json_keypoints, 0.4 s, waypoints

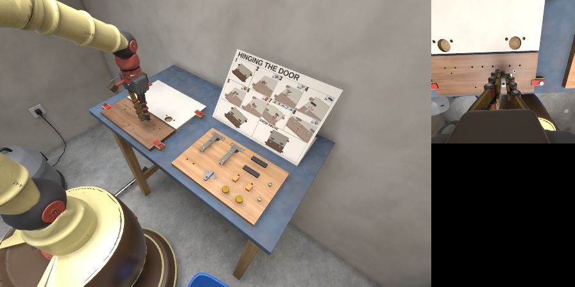R 460 136 66, 0 -1 -100, 1 -100 1, 10. Base. Camera 127 -486 642, 52 40 -76, 63 -78 2
{"arm": {"points": [460.4, 137.6, 186.0, 460.2, 150.8, 65.8, 460.6, 120.9, 66.3]}, "base": [0.0, 0.0, 0.000]}

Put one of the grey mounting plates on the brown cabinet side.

{"arm": {"points": [472.5, 261.8, 181.3, 472.4, 271.9, 61.3, 472.6, 251.6, 61.3]}}
